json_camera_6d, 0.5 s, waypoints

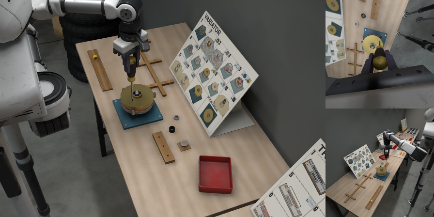R -104 -142 1335, -3 69 72, -67 52 -52, 31. Base. Camera 1982, 3 -70 -72
{"arm": {"position": [-0.104, -0.142, 1.335], "rotation": [0.737, 0.501, -0.452, -0.675, 0.520, -0.523], "gripper": 0.031}, "base": [0.000, 0.000, 0.000]}

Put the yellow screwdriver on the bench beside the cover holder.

{"arm": {"position": [-0.109, -0.190, 1.366], "rotation": [-0.010, 0.751, -0.660, -1.000, -0.025, -0.013], "gripper": 0.000}, "base": [0.000, 0.000, 0.000]}
